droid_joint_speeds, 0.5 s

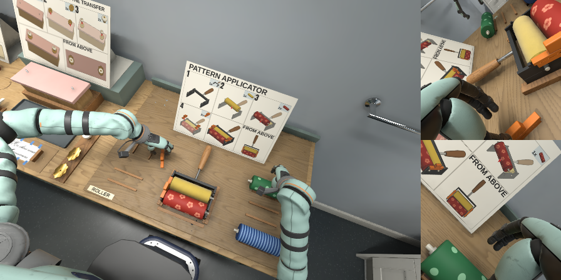R joints 38 34 -4 112 73 -122 65, 537 -257 126, 0 0 -100, 100 6 0, 62, tips 13 2 105, 18 77 106, 4 77 105. L joints 73 71 -73 112 101 -48 5, 480 156 83, 0 0 -100, -46 89 1, 32, tips 13 -17 104, 18 -61 106, 3 -61 106. Torso joints 230. Base. Camera 225 -77 793, 48 11 -87, 39 -91 11

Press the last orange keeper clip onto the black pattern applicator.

[0.00, 0.00, 0.00, 0.00, 0.00, 0.00, 0.00, 0.23, 0.000, 0.000, 0.000, 0.000, 0.000, 0.000, 0.000, 0.000, 0.000, -0.15, -0.10, -0.03, -0.10, -0.17, 0.13, -0.08, 0.80, 0.000, -0.012, 0.002, 0.000, 0.020, 0.000, 0.000, 0.021, 0.000, 0.000, 0.000, 0.000, 0.000]
